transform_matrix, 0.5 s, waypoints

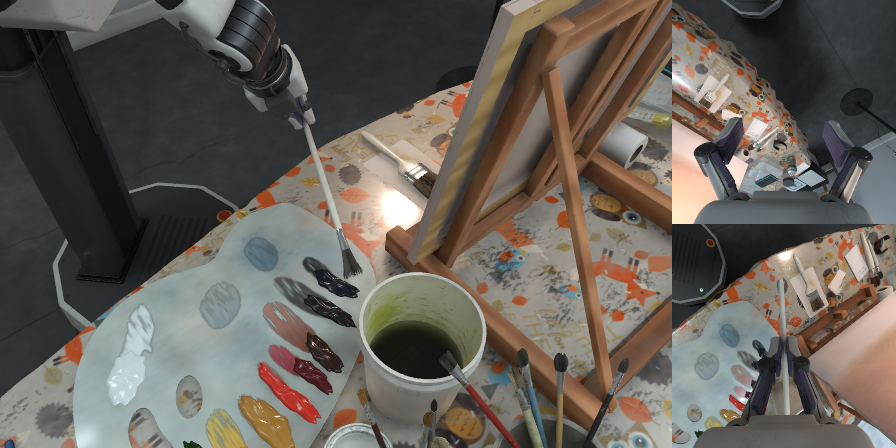R 515 -310 1049, 22 43 -88, 90 27 35, 6. L 563 247 1175, 0 0 -100, 0 100 0, 96. Camera 644 -980 1607, -7 64 -76, 99 11 -1
right matrix: -0.385 0.897 0.219 0.515 0.863 0.265 0.430 -0.310 0.327 0.354 -0.876 1.049; gripper: 0.006
left matrix: -1.000 0.000 -0.002 0.563 0.000 1.000 0.000 0.247 0.002 0.000 -1.000 1.175; gripper: 0.096

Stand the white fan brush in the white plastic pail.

right matrix: -0.347 0.868 0.354 0.586 0.736 0.018 0.677 -0.394 0.582 0.496 -0.645 1.091; gripper: 0.000
left matrix: -1.000 0.000 -0.001 0.563 0.000 1.000 0.001 0.247 0.001 0.001 -1.000 1.175
